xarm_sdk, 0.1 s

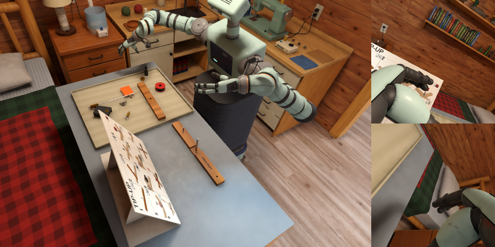R 504 -350 129, -11 -33 -94, 95 -31 0, 81, tips 13 -10 103, 20 89 104, 5 90 105. L 491 311 382, 27 -93 -24, -96 -28 1, 81, tips 13 10 103, 18 -89 104, 3 -89 105. Base. Camera 968 836 913, -42 -53 -74, -83 55 7
right.set_servo_cartesian([504.2, -350.0, 129.0, -179.8, 20.0, 72.3])
right.set_gripper_position(850)
right.move_thumb(12.7, -10.4, 103.3)
right.move_index(19.8, 89.0, 104.3)
right.move_middle(5.4, 89.6, 105.3)
left.set_servo_cartesian([491.3, 311.3, 381.6, 176.5, -76.1, -70.2])
left.set_gripper_position(850)
left.move_thumb(12.7, 10.3, 103.3)
left.move_index(17.8, -89.0, 104.3)
left.move_middle(3.4, -89.5, 105.3)
base.move(0.0, 0.0, 0.0)

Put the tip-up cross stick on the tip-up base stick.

right.set_servo_cartesian([504.4, -353.3, 127.7, -179.7, 19.9, 72.3])
right.move_thumb(12.6, -10.3, 103.3)
left.set_servo_cartesian([491.5, 307.2, 382.5, 176.6, -76.1, -70.3])
base.move(0.0, 10.0, 0.6)
